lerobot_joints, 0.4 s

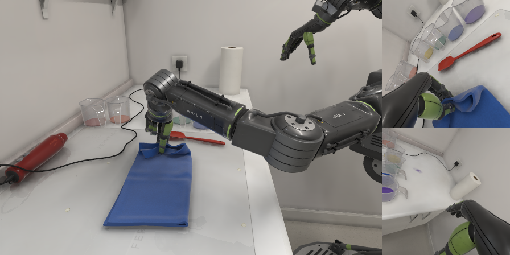R joints 144 9 -93 99 -73 87 -91, 355 62 1135, 0 0 -100, 100 0 0, 96, tips 15 -12 123, 21 106 124, 4 106 125, -13 107 122, -28 104 102. L joints 62 89 -48 72 108 -76 -58, 416 605 931, 6 16 -99, -81 59 5, 2, tips 18 -36 126, 25 -53 127, 5 -52 126, -10 -43 56, -22 -42 51. Torso joints 308. Camera -162 945 1281, 72 -56 -40, -61 -79 0
{"right_j1.pos": 144.2, "right_j2.pos": 9.0, "right_j3.pos": -93.0, "right_j4.pos": 98.8, "right_j5.pos": -73.3, "right_j6.pos": 87.2, "right_j7.pos": -91.0, "right_grip.pos": 100, "right_thumb_x.pos": 14.9, "right_thumb_y.pos": -12.0, "right_thumb_z.pos": 123.1, "right_index_x.pos": 21.1, "right_index_y.pos": 105.6, "right_index_z.pos": 124.2, "right_middle_x.pos": 3.9, "right_middle_y.pos": 106.3, "right_middle_z.pos": 125.3, "right_ring_x.pos": -12.6, "right_ring_y.pos": 106.7, "right_ring_z.pos": 121.6, "right_little_x.pos": -28.2, "right_little_y.pos": 104.3, "right_little_z.pos": 102.2, "left_j1.pos": 61.8, "left_j2.pos": 89.2, "left_j3.pos": -48.1, "left_j4.pos": 71.8, "left_j5.pos": 108.3, "left_j6.pos": -75.9, "left_j7.pos": -58.0, "left_grip.pos": 2, "left_thumb_x.pos": 18.0, "left_thumb_y.pos": -35.9, "left_thumb_z.pos": 126.1, "left_index_x.pos": 25.2, "left_index_y.pos": -53.2, "left_index_z.pos": 126.5, "left_middle_x.pos": 5.3, "left_middle_y.pos": -51.9, "left_middle_z.pos": 125.7, "left_ring_x.pos": -10.2, "left_ring_y.pos": -42.7, "left_ring_z.pos": 55.6, "left_little_x.pos": -21.9, "left_little_y.pos": -41.7, "left_little_z.pos": 50.6, "t1.pos": 308.4}

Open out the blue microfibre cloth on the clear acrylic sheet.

{"right_j1.pos": 144.2, "right_j2.pos": 9.0, "right_j3.pos": -93.0, "right_j4.pos": 98.8, "right_j5.pos": -73.3, "right_j6.pos": 87.2, "right_j7.pos": -91.0, "right_grip.pos": 100, "right_thumb_x.pos": 14.9, "right_thumb_y.pos": -12.0, "right_thumb_z.pos": 123.1, "right_index_x.pos": 21.1, "right_index_y.pos": 105.6, "right_index_z.pos": 124.2, "right_middle_x.pos": 3.9, "right_middle_y.pos": 106.3, "right_middle_z.pos": 125.3, "right_ring_x.pos": -12.6, "right_ring_y.pos": 106.7, "right_ring_z.pos": 121.6, "right_little_x.pos": -28.2, "right_little_y.pos": 104.3, "right_little_z.pos": 102.2, "left_j1.pos": 62.1, "left_j2.pos": 88.7, "left_j3.pos": -47.8, "left_j4.pos": 71.9, "left_j5.pos": 107.6, "left_j6.pos": -76.2, "left_j7.pos": -57.3, "left_grip.pos": 33, "left_thumb_x.pos": 14.9, "left_thumb_y.pos": -19.5, "left_thumb_z.pos": 124.6, "left_index_x.pos": 24.1, "left_index_y.pos": -71.3, "left_index_z.pos": 126.6, "left_middle_x.pos": 6.5, "left_middle_y.pos": -69.8, "left_middle_z.pos": 125.1, "left_ring_x.pos": -10.1, "left_ring_y.pos": -40.1, "left_ring_z.pos": 64.8, "left_little_x.pos": -21.2, "left_little_y.pos": -39.7, "left_little_z.pos": 55.7, "t1.pos": 308.4}
